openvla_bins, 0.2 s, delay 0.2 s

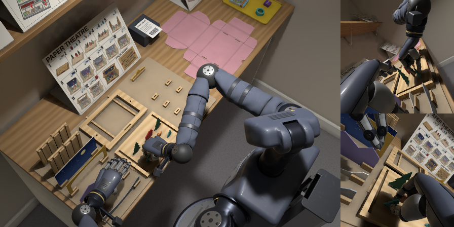R -84 171 1421, -18 47 87, -75 -64 18, 0, tips 15 37 124, 16 58 126, 7 44 65, -10 42 57, -22 42 52. L -178 233 1306, 18 4 98, -40 92 4, 96, tips 15 12 123, 21 -105 125, 4 -106 125, -12 -107 121, -28 -104 102. Base. Camera 2194, 7 -52 -85

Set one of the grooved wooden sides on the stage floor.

128 128 128 128 128 128 13 128 128 128 128 128 128 127 127 130 129 125 130 129 127 129 128 128 128 128 128 128 255 128 128 128 128 128 128 128 128 128 128 128 128 128 128 128 128 128 128
